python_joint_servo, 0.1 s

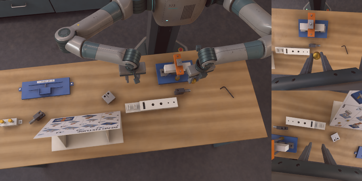R joints 101 61 -86 127 -77 98 67, 463 -307 216, 0 0 -100, -1 -100 0, 44. L joints 109 20 -95 110 -73 85 -80, 508 17 233, 1 0 -100, -19 98 0, 31. Torso joints 679. Base. Camera 927 -348 1413, -32 4 -95, 12 99 0
right.servo_j([1.767, 1.070, -1.493, 2.222, -1.346, 1.709, 1.177])
right.gripper.move(0.044)
left.servo_j([1.911, 0.347, -1.657, 1.924, -1.278, 1.489, -1.400])
left.gripper.move(0.031)
torso.move(0.679)
base.move(0.000, 0.000, 0.000)

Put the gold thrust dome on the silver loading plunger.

left.servo_j([1.951, 0.298, -1.622, 2.105, -1.231, 1.440, -1.177])
left.gripper.move(0.000)
